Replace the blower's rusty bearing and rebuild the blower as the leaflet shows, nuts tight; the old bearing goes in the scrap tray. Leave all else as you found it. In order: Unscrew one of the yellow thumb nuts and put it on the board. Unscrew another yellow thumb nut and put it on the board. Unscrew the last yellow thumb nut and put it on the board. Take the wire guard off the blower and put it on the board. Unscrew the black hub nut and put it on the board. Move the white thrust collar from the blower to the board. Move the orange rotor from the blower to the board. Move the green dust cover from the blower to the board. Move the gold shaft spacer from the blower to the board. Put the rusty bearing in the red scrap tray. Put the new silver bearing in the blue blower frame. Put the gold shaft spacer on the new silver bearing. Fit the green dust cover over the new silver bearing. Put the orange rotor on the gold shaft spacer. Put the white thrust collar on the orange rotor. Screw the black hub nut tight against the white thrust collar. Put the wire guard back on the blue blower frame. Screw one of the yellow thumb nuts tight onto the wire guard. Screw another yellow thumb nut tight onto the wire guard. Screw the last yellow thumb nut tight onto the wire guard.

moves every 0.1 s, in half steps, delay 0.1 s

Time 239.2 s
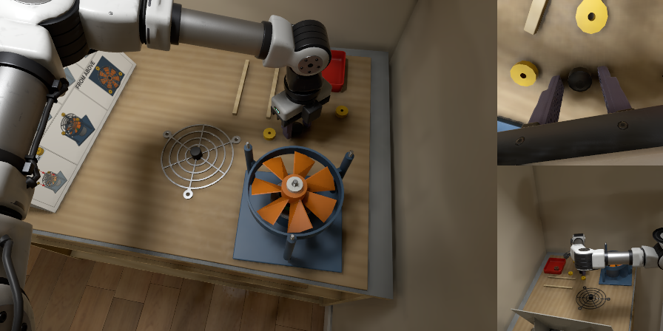C563 R520648344500600500584500554044e434562332

R500500500500500500460
hold
hold
R500500500500500500471
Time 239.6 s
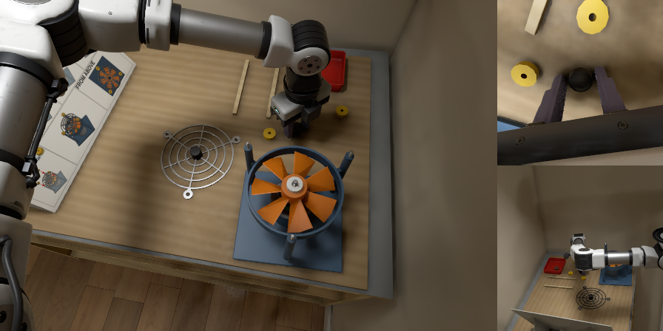C563 R520648344500600500584500554027e434562332

hold
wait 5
R500474500
R499446498
R498414488
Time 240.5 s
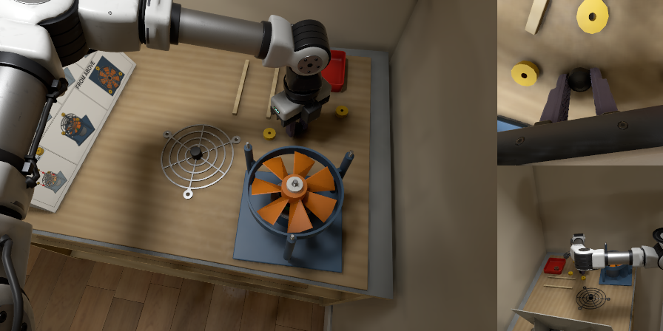C563 R520645344500600500584500554026e433559332

R497398473
R496392455500498500500
R491398436
R488414415
